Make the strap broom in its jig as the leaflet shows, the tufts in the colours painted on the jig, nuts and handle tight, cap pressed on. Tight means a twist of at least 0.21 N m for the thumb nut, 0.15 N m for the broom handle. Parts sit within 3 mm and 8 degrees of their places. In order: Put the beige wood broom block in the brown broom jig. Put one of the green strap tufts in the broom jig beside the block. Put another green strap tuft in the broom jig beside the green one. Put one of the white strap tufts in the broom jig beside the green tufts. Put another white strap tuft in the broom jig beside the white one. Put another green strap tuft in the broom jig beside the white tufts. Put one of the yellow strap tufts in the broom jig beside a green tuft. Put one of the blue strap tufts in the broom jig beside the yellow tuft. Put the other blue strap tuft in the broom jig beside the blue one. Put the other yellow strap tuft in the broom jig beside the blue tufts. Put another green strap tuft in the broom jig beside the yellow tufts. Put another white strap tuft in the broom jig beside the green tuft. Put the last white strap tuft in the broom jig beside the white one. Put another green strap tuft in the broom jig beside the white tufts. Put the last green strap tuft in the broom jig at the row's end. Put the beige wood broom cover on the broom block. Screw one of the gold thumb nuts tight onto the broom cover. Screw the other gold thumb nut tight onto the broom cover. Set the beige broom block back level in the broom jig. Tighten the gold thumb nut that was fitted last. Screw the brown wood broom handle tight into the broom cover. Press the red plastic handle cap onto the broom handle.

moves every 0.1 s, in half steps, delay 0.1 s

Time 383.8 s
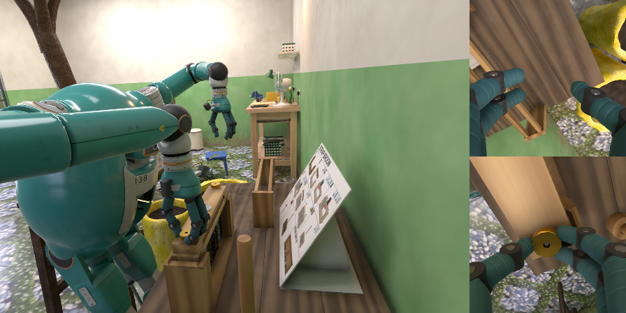C516 R468578379500600500579500439019t500479645i512517646m488514646e420516322 L484553515500600499426500567046t500532645i512469646m488469646e451493582

R499500504500564500500
R499500504500564500500
R499500504501566498500
R502500504501566498500
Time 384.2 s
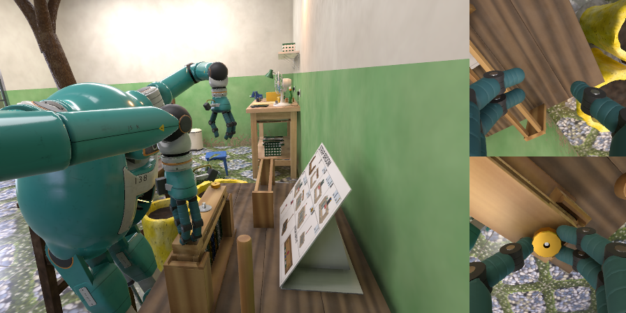C516 R468578379500600500542500409019t500479645i512517646m488514646e420515322 L484553515500600499426500567046t500532645i512469646m488469646e451493582

R502498504500564500500
R502498504500564500500
R502498504500564500500
R502498504501558498500
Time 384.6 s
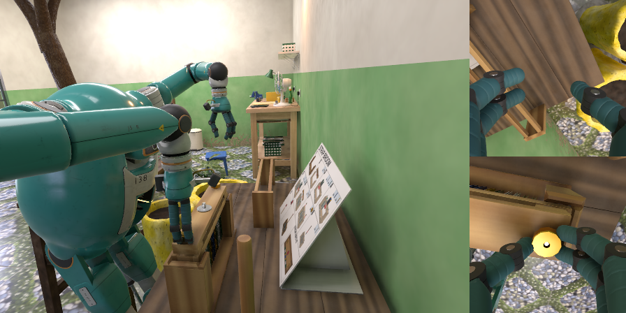C516 R468578379500600500495500400019t500479645i512517646m488514646e421516322 L484553515500600499426500567046t500532645i512469646m488469646e451493582

R503498503501544498500
R503498503500528500500
R503498503500512500500
hold
